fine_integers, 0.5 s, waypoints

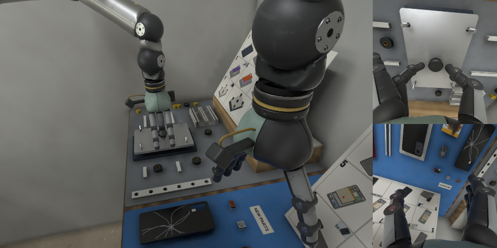R 398 -220 193, 0 0 -100, 0 100 0, 126, tips 0 -75 145, 23 74 147, 0 74 147, -23 74 147. L 456 215 64, 2 -1 -100, 41 91 0, 42, tips 0 31 145, 23 -102 129, 0 -29 147, -23 -101 130. Base. Camera 188 -349 464, 46 71 -53, 82 -57 -5
39799,-21988,19316,1,-31395,-10,12610,0,-7534,14507,2303,7366,14673,0,7366,14673,-2303,7366,14673,45556,21475,6402,6500,30491,-89,4244,0,3113,14479,2303,-10248,12933,0,-2901,14679,-2303,-10147,13010,0,0,0

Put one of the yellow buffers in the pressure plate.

39789,-21988,19328,-1,-31401,-4,12610,0,-7528,14510,2303,7361,14675,0,7361,14675,-2303,7361,14675,45611,25080,8402,8059,30543,71,3168,0,2613,14479,2303,-10239,12958,0,-2282,14678,-2303,-10177,12985,-23,31,2
